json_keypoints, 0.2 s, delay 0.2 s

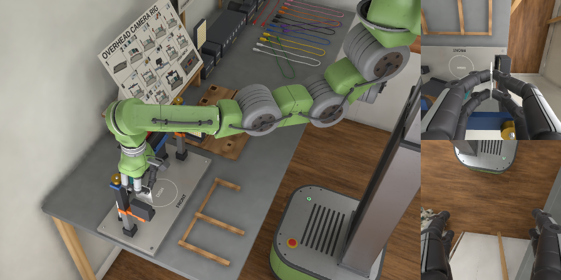R 85 -367 70, 0 0 -100, 98 17 0, 126, tips 18 -74 147, 18 74 147, -18 74 147, -18 -74 147. L 524 571 237, -1 -1 -100, 1 100 -1, 0, tips 18 7 146, 18 -6 147, -18 -6 146, -18 7 146. Base. Camera 83 1096 1133, 29 -61 -73, -90 -43 0
{"right": {"points": [85.1, -367.3, 189.8, 12.7, -380.0, 70.1, 156.6, -354.7, 69.5], "thumb": [18.4, -73.9, 146.7], "index": [18.4, 73.7, 146.7], "middle": [-18.4, 73.7, 146.7], "ring": [-18.4, -73.7, 146.7]}, "left": {"points": [525.4, 572.2, 356.8, 524.6, 581.5, 236.7, 524.3, 561.5, 236.9], "thumb": [18.4, 6.9, 146.2], "index": [18.4, -6.4, 146.5], "middle": [-18.4, -6.2, 146.4], "ring": [-18.4, 7.2, 146.3]}, "base": [0.0, 0.0, 0.000]}

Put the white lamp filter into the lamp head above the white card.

{"right": {"points": [85.1, -367.7, 189.7, 12.7, -380.5, 70.0, 156.6, -355.1, 69.3], "middle": [-18.4, 73.6, 146.7], "ring": [-18.4, -73.6, 146.7]}, "left": {"points": [525.5, 572.5, 357.2, 525.4, 582.8, 237.3, 525.2, 562.8, 237.2], "thumb": [18.4, -6.4, 139.2], "index": [18.4, 13.5, 135.6], "middle": [-18.4, 13.2, 136.0], "ring": [-18.4, -11.6, 136.4]}, "base": [-0.1, 0.1, 0.000]}
